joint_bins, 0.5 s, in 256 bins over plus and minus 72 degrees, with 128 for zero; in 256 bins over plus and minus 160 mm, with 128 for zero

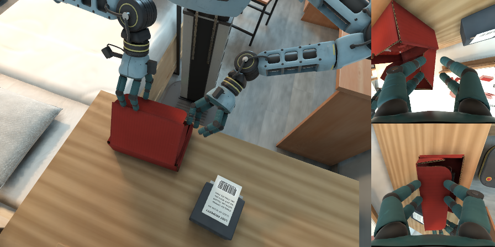R joints 88 32 -90 117 63 -87 -96, 468 -55 192, 42 1 -91, -91 -2 -42, 42, tips 19 -31 131, 19 27 131, -19 31 131, -19 -31 131. L joints 83 65 -124 137 -16 -52 -5, 459 138 136, 82 -33 -46, 47 85 23, 25, tips 19 21 131, 19 -21 131, -19 -27 132, -19 21 131. Torso joints 717. Base. Camera 742 174 699, -44 -12 -89, -34 94 4

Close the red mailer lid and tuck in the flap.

129 128 127 128 129 129 128 99 128 128 128 128 131 128 128 128 128 128 128 128 154 129 123 108 255 154 33 58 128 128 128 128 128 128 128 128 128 128 128 128 128 128 128 128
